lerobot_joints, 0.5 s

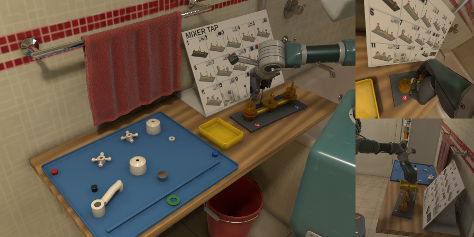R joints 113 93 -122 121 -134 83 -84, 421 -458 100, 3 1 -100, 47 -88 0, 6, tips 17 31 107, 18 60 108, 6 45 64, -10 42 58, -21 41 52. Torso joints 638. Base. Camera 49 486 698, 48 -67 -57, -81 -58 1
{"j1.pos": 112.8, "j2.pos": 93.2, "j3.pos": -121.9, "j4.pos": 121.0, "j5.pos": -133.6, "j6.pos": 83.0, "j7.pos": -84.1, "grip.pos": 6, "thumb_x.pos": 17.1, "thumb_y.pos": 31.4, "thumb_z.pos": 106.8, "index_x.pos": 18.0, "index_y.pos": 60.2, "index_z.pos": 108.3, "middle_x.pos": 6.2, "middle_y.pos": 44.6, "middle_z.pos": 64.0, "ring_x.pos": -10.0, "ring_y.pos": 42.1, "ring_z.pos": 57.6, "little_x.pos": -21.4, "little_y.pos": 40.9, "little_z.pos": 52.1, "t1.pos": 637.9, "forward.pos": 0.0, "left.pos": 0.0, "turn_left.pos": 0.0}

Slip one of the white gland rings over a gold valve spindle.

{"j1.pos": 111.9, "j2.pos": 92.8, "j3.pos": -122.5, "j4.pos": 120.6, "j5.pos": -134.3, "j6.pos": 82.0, "j7.pos": -83.2, "grip.pos": 0, "thumb_x.pos": 16.9, "thumb_y.pos": 33.4, "thumb_z.pos": 105.1, "index_x.pos": 19.6, "index_y.pos": 55.4, "index_z.pos": 105.5, "middle_x.pos": 6.2, "middle_y.pos": 44.6, "middle_z.pos": 63.9, "ring_x.pos": -10.5, "ring_y.pos": 41.6, "ring_z.pos": 58.1, "little_x.pos": -21.0, "little_y.pos": 41.0, "little_z.pos": 52.0, "t1.pos": 637.9, "forward.pos": 0.0, "left.pos": 0.0, "turn_left.pos": 0.0}
